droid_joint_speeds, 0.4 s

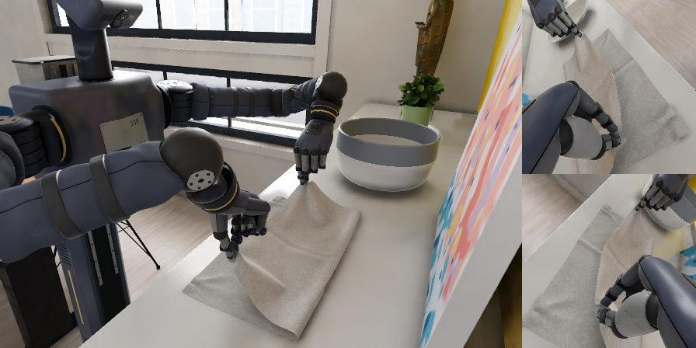R joints 88 49 -75 99 115 -75 -41, 496 -143 84, 0 0 -100, 0 100 0, 0, tips 15 39 123, 16 53 125, 7 45 65, -10 42 58, -21 41 52. L joints 81 51 -64 99 112 -81 -42, 494 171 83, 0 0 -100, 0 100 0, 0, tips 14 -39 125, 16 -53 126, 7 -45 65, -10 -43 58, -22 -41 53. Torso joints 646. Camera 757 -540 428, -43 81 -41, 88 47 1

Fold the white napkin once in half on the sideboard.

[0.02, 0.00, -0.03, 0.04, -0.05, -0.03, 0.05, 1.00, 0.000, 0.000, 0.000, 0.000, 0.000, 0.000, 0.000, 0.000, 0.000, 0.000, 0.000, 0.000, 0.000, 0.000, 0.000, 0.02, -0.01, -0.03, 0.05, -0.05, -0.02, 0.06, 1.00, 0.000, 0.000, 0.000, 0.000, 0.000, 0.000, 0.000, 0.000, 0.000, 0.000, 0.000, 0.000, 0.000, 0.000, 0.000, 0.000]
